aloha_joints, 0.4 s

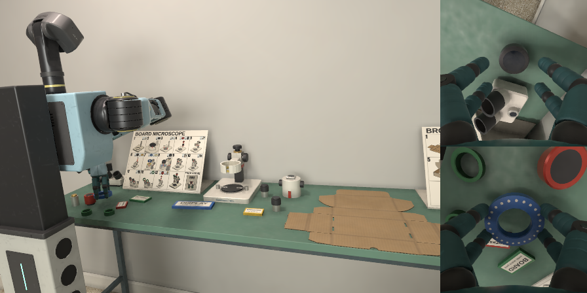R joints 88 -7 -112 97 86 -69 69, 296 105 841, 0 0 -100, 81 58 0, 58, tips 19 -36 131, 19 38 131, -19 39 131, -19 -37 131. L joints 69 51 -77 73 79 -83 -139, 546 354 864, 0 0 -100, 94 35 0, 57, tips 19 37 131, 19 -37 131, -19 -37 131, -19 37 131. Torso joints 703. Base. Camera -696 -814 1262, 92 35 -20, 34 -94 -7
[1.210, 0.898, -1.345, 1.273, 1.374, -1.447, -2.423, 0.51, 0.019, 0.037, 0.131, 0.019, -0.037, 0.131, -0.019, -0.037, 0.131, -0.019, 0.037, 0.131, 1.540, -0.118, -1.946, 1.690, 1.493, -1.207, 1.208, 0.52, 0.019, -0.036, 0.131, 0.019, 0.038, 0.131, -0.019, 0.039, 0.131, -0.019, -0.037, 0.131, 0.703, 0.000, 0.000, 0.000]

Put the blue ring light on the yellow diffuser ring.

[1.230, 0.901, -1.379, 1.273, 1.391, -1.433, -2.420, 0.51, 0.019, 0.037, 0.131, 0.019, -0.037, 0.131, -0.019, -0.037, 0.131, -0.019, 0.037, 0.131, 1.644, 0.156, -1.969, 1.895, 1.514, -1.180, 1.055, 0.39, 0.019, -0.025, 0.129, 0.019, 0.021, 0.129, -0.019, 0.021, 0.129, -0.019, -0.020, 0.128, 0.704, 0.000, 0.000, 0.000]
